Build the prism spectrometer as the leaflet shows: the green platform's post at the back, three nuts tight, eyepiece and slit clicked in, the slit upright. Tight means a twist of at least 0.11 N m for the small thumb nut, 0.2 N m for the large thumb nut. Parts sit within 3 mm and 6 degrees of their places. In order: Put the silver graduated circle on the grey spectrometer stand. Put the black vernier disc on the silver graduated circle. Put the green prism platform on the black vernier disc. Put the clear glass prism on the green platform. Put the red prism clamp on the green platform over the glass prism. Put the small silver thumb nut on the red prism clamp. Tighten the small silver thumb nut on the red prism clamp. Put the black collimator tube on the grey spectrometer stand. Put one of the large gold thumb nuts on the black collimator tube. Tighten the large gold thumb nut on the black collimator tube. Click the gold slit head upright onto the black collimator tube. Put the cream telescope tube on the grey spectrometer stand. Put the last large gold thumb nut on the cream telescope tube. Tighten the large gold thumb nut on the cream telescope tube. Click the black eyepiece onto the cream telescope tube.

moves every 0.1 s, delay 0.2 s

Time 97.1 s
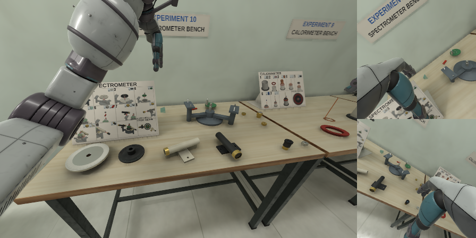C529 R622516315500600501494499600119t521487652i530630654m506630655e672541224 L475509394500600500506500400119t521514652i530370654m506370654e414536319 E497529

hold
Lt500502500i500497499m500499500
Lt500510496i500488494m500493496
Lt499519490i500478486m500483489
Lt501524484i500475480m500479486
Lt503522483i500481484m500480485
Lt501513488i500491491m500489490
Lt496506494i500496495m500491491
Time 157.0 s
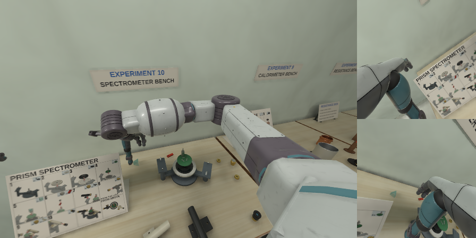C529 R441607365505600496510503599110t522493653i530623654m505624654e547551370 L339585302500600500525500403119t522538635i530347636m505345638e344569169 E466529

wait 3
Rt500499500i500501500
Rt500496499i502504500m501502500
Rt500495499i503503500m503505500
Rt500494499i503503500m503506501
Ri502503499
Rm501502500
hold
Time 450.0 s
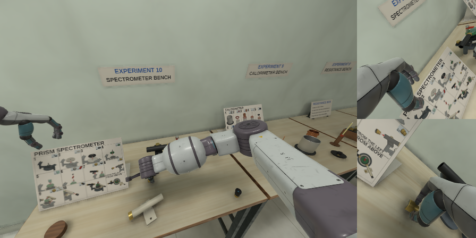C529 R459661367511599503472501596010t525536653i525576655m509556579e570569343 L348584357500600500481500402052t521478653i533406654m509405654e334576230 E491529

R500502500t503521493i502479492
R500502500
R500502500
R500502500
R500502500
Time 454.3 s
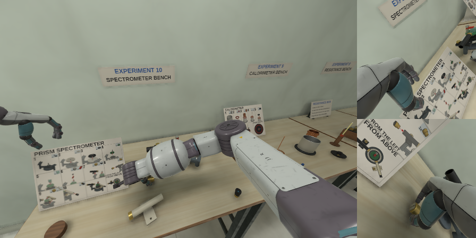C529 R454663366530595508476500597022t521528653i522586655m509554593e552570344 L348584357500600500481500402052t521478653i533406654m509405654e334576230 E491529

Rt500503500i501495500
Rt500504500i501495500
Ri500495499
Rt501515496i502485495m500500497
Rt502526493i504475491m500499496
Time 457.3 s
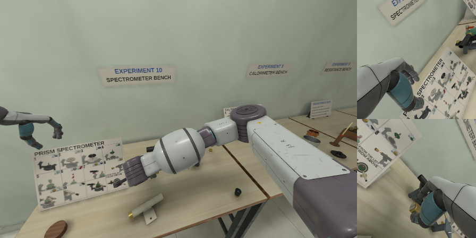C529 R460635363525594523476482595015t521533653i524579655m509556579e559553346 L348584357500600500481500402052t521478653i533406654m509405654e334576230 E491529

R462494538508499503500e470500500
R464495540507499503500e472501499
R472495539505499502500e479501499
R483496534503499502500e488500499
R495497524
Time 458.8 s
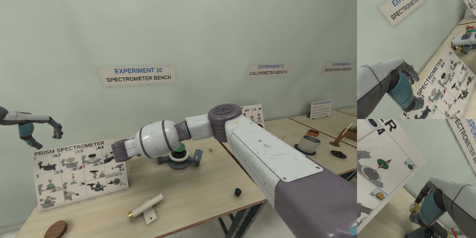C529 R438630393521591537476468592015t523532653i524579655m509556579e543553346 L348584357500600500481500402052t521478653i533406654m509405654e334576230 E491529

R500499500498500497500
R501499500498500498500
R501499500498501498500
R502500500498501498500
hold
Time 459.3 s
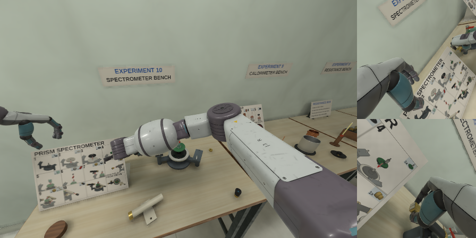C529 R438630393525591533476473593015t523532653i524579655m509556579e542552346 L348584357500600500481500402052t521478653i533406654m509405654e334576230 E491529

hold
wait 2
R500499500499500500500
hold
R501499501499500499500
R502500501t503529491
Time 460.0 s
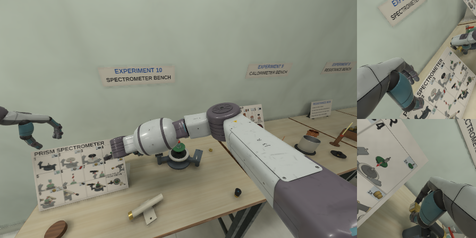C529 R439630393527591531476475594015t523532653i524579655m509556579e542552346 L348584357500600500481500402052t521478653i533406654m509405654e334576230 E491529

hold
R502500500
hold
R502499500
R502499500
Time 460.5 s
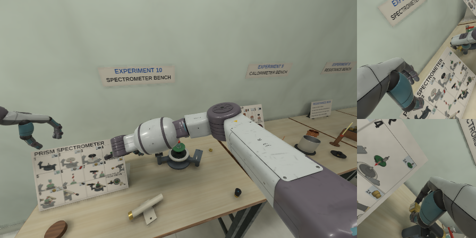C529 R440630393528591530475476594015t523532653i524579655m509556579e542552346 L348584357500600500481500402052t521478653i533406654m509405654e334576230 E491529

R502500501
R502500501
R503500501
R504500501e503496501
R505500501
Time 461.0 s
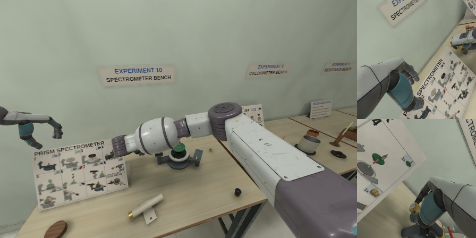C529 R440630393527591530475476594015t523532653i525579655m509556579e543552346 L348584357500600500481500402052t521478653i533406654m509405654e334576230 E491529

R506499501
R507499501
hold
R502500500
R502500500
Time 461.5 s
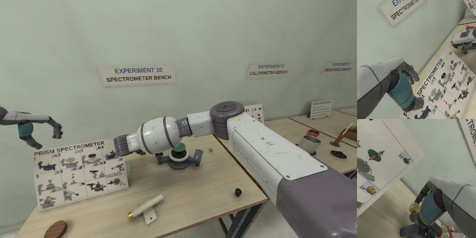C529 R443630394527591530476476594015t524533653i525579655m509556579e545551346 L348584357500600500481500402052t521478653i533406654m509405654e334576230 E491529

R502499500
R502499500
R503499500
R504499501
hold
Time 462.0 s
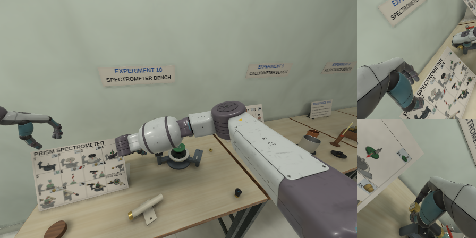C529 R444630394527591530475476594015t524533653i525579655m509556579e546551346 L348584357500600500481500402052t521478653i533406654m509405654e334576230 E491529

R503500500
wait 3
R501499500
R500499500t501529491
hold
hold
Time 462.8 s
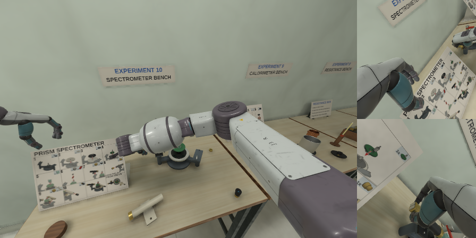C529 R444630394527591531475476594015t523532653i525579655m509556579e547551346 L348584357500600500481500402052t521478653i533406654m509405654e334576230 E491529

Rt501522494i502478493
Rt500508498i500492498
Rt501500500i501500500
Rt501500500i501501500
Rt501500500
Rt500500499i500501500
Rt499498500i499502500
Rt499494500i499508500m500499504
Rt498491500i497511499m500500507
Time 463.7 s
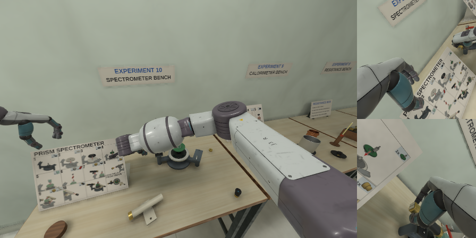C529 R444630394528591530475476594019t524530653i525582655m509556579e546551346 L348584357500600500481500402052t521478653i533406654m509405654e334576230 E491529

Ri498510499m500500507
Rt499496500m500500507
Rt499499500i499502500m500499506
Rm500499506
hold
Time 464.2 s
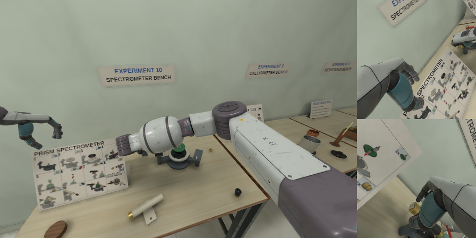C529 R444630394528591530476476594033t522521653i522594654m509555588e546551346 L348584357500600500481500402052t521478653i533406654m509405654e334576230 E491529

hold
Ri500502500m500500501
Rt500492502i501509502m499501511
Rt500480502i506522502m498516540
Rt500472500i510529499m497550557
Rt501475498i506522498m499565548
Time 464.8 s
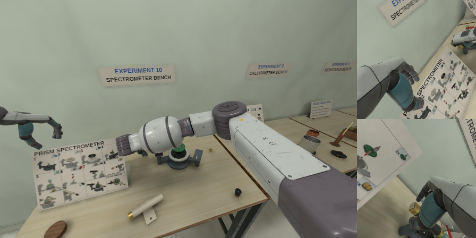C529 R444630394528591530476476594041t521517654i522601656m508554600e546551346 L348584357500600500481500402052t521478653i533406654m509405654e334576230 E491529

Rt500484497i507513498m502553521
Ri504506499m503533503
Rt500497499
hold
R499498499
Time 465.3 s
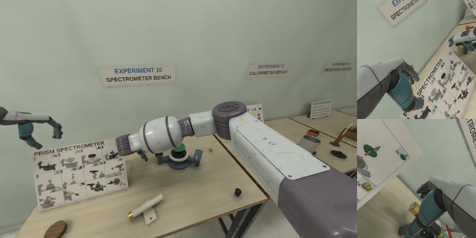C529 R444630394528591530475476594119t521487652i533629654m508625655e546551346 L348584357500600500481500402052t521478653i533406654m509405654e334576230 E491529

R498495498m500501500
R497488494499499501500
R496481487e503487500
R499480475497497502500t500508502i500494501m500497500e508486500
R504486462495495503500t500512502i500490501m500493500e518491500
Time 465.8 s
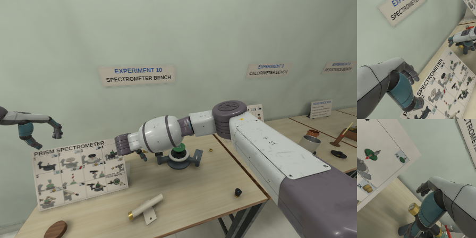C529 R443626392527592530475477594119t522486652i534630654m509630655e547548346 L348584357500600500481500402052t521478653i533406654m509405654e334576230 E491529

R510496453493494504500t500514501i500488501m500490500e526499501
R514504449491493505500t500512500i500490500m500489500e530504500
R516510448491492505500t499509500i500490500m500489500e532508499
R517513449491492505500t499509500i500490500m500489500e531510497
R517516449491492505500t500510500i500489500m500489500e530513496
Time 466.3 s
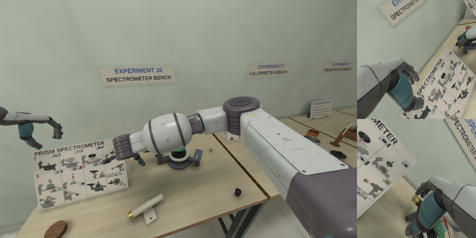C529 R447623369517596522466484593094t522503654i533615655m509618655e561547346 L348584357500600500481500402052t521478653i533406654m509405654e334576230 E491529

R516517449490492505500t500510500i500489500m500489500e529515495
R517519449490493505500t500508500i500496500m500489500e528517495
R517522451490493505500t500502500i500496500m500495500e527520494
R515526456491493504500t500501500i500497500m500496500e524522493
R512529465493493504500i500499500e520523493
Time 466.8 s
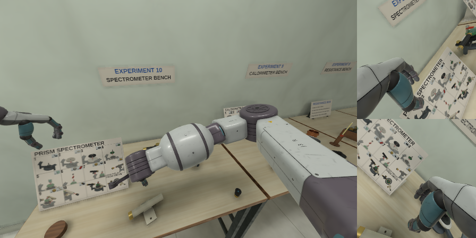C529 R456632342505599509454494589065t521516654i533601655m509601655e576556344 L348584357500600500481500402052t521478653i533406654m509405654e334576230 E491529

R508528476495495503500t501510499i500495500m500494499e514520494
R504523488t500501500i500499500m500499500
R501512497t500506499i500496499m500497499
R500506499499500500500t499497500i500501500m500502500
hold
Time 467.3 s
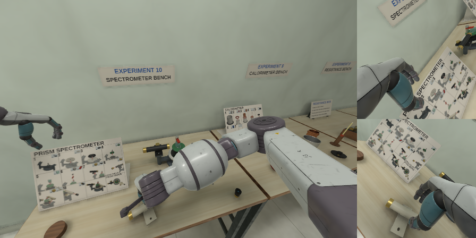C529 R460645328500600501447499585056t522520653i533597655m509597654e582565341 L348584357500600500481500402052t521478653i533406654m509405654e334576230 E491529

hold
Rt500498500
R499503499
R497508498
R496514497499499500500
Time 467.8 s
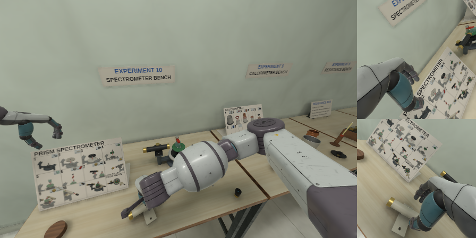C529 R460646328500600500447500585059t521518653i533598655m509598654e582565341 L348584357500600500481500402052t521478653i533406654m509405654e334576230 E491529

R496520497e496512499
R498523499e496513498
R499523499e497514497
R500519499e499512497
R500513500e499508498
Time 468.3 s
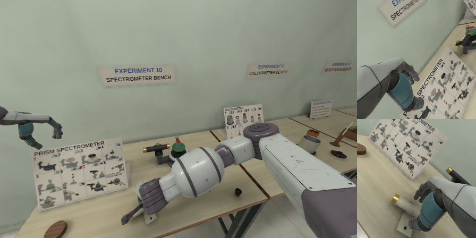C529 R458656327500600499446501584060t521518653i533598655m509598654e579572340 L348584357500600500481500402052t521478653i533406654m509405654e334576230 E491529

R500507500e500504499
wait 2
Rt500502500i500498500m500499500
Rt500505500i500495500m500496500
Rt500505500
Rt500505500i500494499m500496500
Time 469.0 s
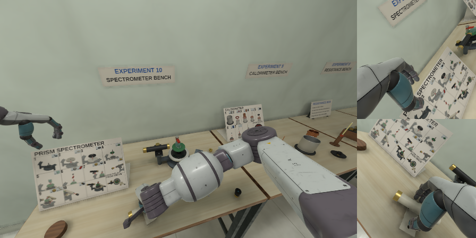C529 R458660327500600499446500584058t521519653i533597655m509598654e579574340 L348584357500600500481500402052t521478653i533406654m509405654e334576230 E491529

Rt500504500i500494500m500496501
Rt500504500i500495500m500496500
Rt500504500i500496500m500495500
Rt500504500i500495500m501495500
Rt500504500i500495500m501495500
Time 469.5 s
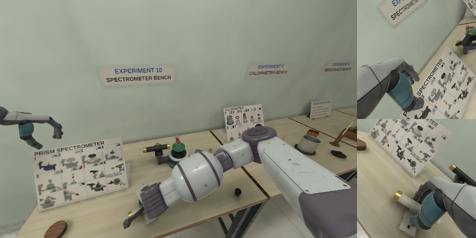C529 R458660327500600499446500584044t521525653i533588655m509591654e579574340 L348584357500600500481500402052t521478653i533406654m509405654e334576230 E491529

Rt500504500i500495500m500495500
Rt500504500i500495500m500495500
Rt500504500i501500500m500495500
Rt500504500i500501500m500495500
Rt500505500m500495500
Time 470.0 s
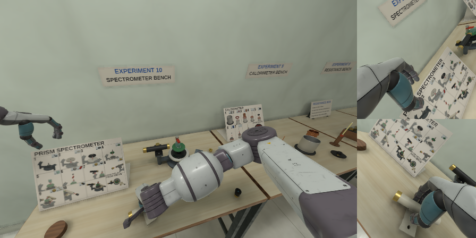C529 R458660327500600499446500584031t521531653i534582655m509583654e579574340 L348584357500600500481500402052t521478653i533406654m509405654e334576230 E491529

Rt500505500m500501500
Rt500501500i500499500m500499500
Rt501512497i499492498m499493497
Rt502525492i499486496m499485494
Rt504534487i498483495m499481492
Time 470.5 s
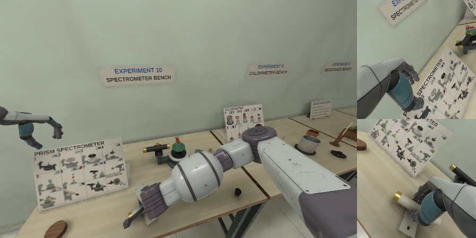C529 R458660327500600499446500584025t522536653i533581655m509581655e579574340 L348584357500600500481500402052t521478653i533406654m509405654e334576230 E491529

hold
Rt503534487i498484495m499482492
hold
Rt503533487
hold
R500496500
R501491501
R505483506500502500500
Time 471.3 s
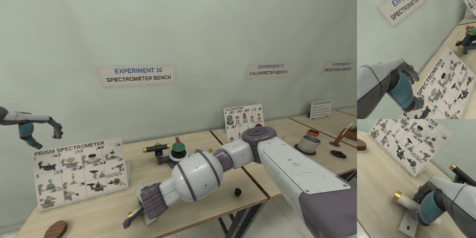C529 R458660327500600499446500584022t522537653i534580654m510579654e579574340 L348584357500600500481500402052t521478653i533406654m509405654e334576230 E491529

R512476511500505500500e512484501
R521471520500509500500e521479499
R528471528499512500500e528478496
R533473532499513500500e532479493
R536477533500513499500e532482492
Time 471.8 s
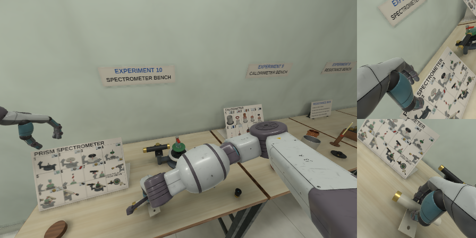C529 R467647335499600499457500590022t522537653i534580654m510579654e589566339 L348584357500600500481500402052t521478653i533406654m509405654e334576230 E491529

R536478535500513499500e531483491
R535479536500513499500e530483489
R535479535500513500500e528483489
R536480535500514500500e526484488
R537482535499514499500e524487488
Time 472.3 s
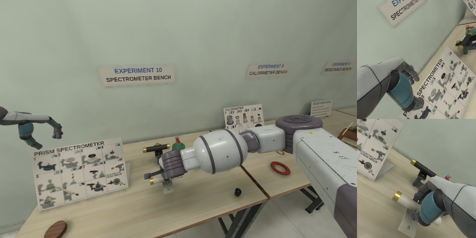C529 R486635354499600499480501598022t522537653i534580654m510579654e606556334 L348584357500600500481500402052t521478653i533406654m509405654e334576230 E491529

R536479536500513499500e522486488
R537482535500513499500e521488489
R537484535500513500500e520490489
R536482537500513500500e517489490
R537483536500513499500e514490491
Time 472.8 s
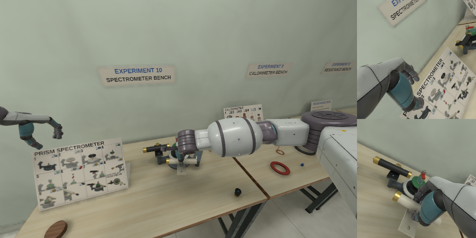C529 R506626373498600498505502600022t522537653i534580654m510579654e618550327 L348584357500600500481500402052t521478653i533406654m509405654e334576230 E491529

R537485535499513499500e512492492
R537488535500513500500e510494492
R533495532500512500500e507497494
R527502527500510499500e503501497
R517507517500506499500e501503500
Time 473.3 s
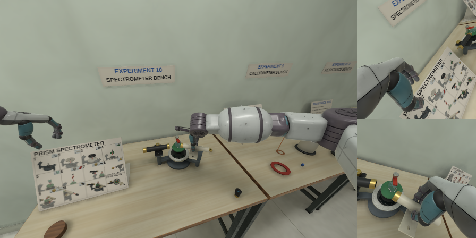C529 R525620392498600497529504596022t522537653i534580654m510579654e625546323 L348584357500600500481500402052t521478653i533406654m509405654e334576230 E491529

R508507508501503499500
R502505502
hold
hold
hold
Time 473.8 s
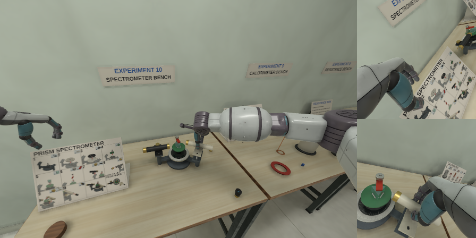C529 R530622397499600497534503594022t522537653i534580654m510579654e625547322 L348584357500600500481500402052t521478653i533406654m509405654e334576230 E491529

hold
R500500500
hold
R500500499
hold
hold
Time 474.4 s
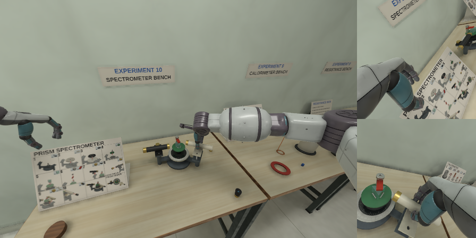C529 R530622396499600498534503594022t522537653i534580654m510579654e625548322 L348584357500600500481500402052t521478653i533406654m509405654e334576230 E491529

hold
R500500500500500501500
R500501499501500501500
R501502499502500501500
R501502499
R501502499502499501500
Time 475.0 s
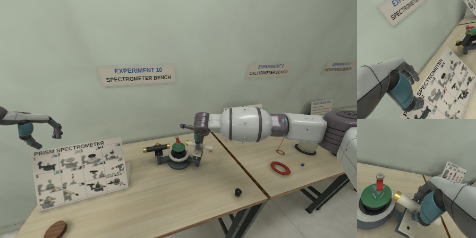C529 R530623396498600498534502594022t522537653i534580654m510579654e626548322 L348584357500600500481500402052t521478653i533406654m509405654e334576230 E491529

R500501499
hold
R500499500
hold
hold
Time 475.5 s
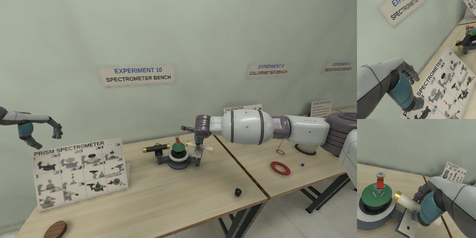C529 R530624396497600501533501594022t522537653i534580654m510579654e627549321 L348584357500600500481500402052t521478653i533406654m509405654e334576230 E491529

hold
R500500500
R500501500500501499500
R500502500
R500502500
R500502500
R500502500
R500503500
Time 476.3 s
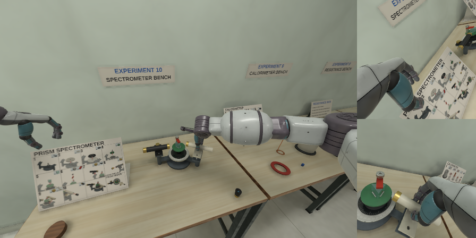C529 R530625396498600501534500594022t522537653i534580654m510579654e626550321 L348584357500600500481500402052t521478653i533406654m509405654e334576230 E491529

R500504500
R500504500
R500503500
R500503499
R500504499
